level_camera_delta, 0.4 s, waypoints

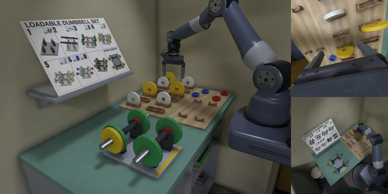R 156 339 1195, 0 100 0, -83 0 56, 110. Base. Camera 517, -1 37 93, 100 3 0

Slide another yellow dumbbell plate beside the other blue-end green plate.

R530517558500500500500 B500500500
